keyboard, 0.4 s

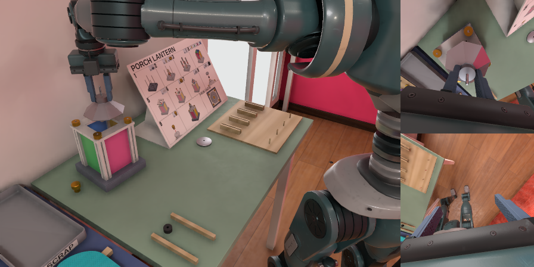R 580 198 910, 0 100 0, 99 0 15, 110. L -262 371 735, 0 100 0, 100 0 9, 31. Base. Camera 614, 0 55 83, 100 0 0

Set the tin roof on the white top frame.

L> a12 f9 w2 x11
